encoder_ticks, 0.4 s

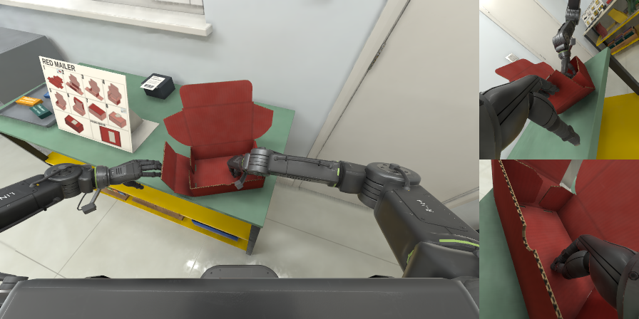R joints 55 28 -87 101 34 -53 41, 472 16 774, 0 0 -100, 74 67 0, 0, tips 12 42 102, 18 38 104, 6 41 104, -11 42 102, -23 44 92. L joints -1 81 -29 106 -27 37 73, 407 285 851, 27 -39 -88, -29 84 -46, 81, tips 12 10 103, 18 -87 105, 3 -90 105, -11 -90 102, -24 -88 86. Torso joints 702. Base. Head 0 54. Camera 123 2 1362, 58 0 -81, 0 -100 0
2679,2366,1059,3195,2432,1449,2517,0,12,42,102,18,38,104,6,41,104,-11,42,102,-23,44,92,2032,2972,1719,3256,1737,2474,2876,81,12,10,103,18,-87,105,3,-90,105,-11,-90,102,-24,-88,86,702,0,0,2048,2047,2667

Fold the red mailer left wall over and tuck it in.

2674,2365,1055,3186,2431,1455,2515,0,17,68,84,16,22,95,4,32,99,-11,43,102,-23,45,92,2236,2932,1627,3301,1437,2518,3165,81,13,11,103,18,-89,104,3,-91,105,-11,-90,102,-24,-88,86,701,0,0,2048,2046,2666
